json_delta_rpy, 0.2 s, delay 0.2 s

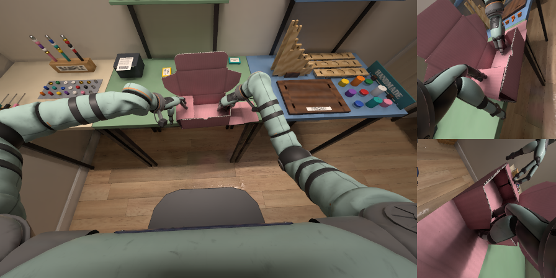R 551 -107 18, 28 -2 -96, -2 100 -3, 14, tips 12 32 103, 16 75 108, 3 44 106. L 478 102 80, 4 -7 -100, -79 61 -7, 81, tips 13 7 104, 17 -85 106, 2 -89 104. Base. Camera 124 -3 546, 45 -3 -89, -4 -100 1

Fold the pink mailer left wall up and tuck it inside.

{"right": {"grip": 0.00}, "left": {"position": {"x": 6.8, "y": 5.5, "z": 0.0}, "rotation": {"roll": 1.6, "pitch": -3.1, "yaw": -10.9}, "grip": 0.76}}
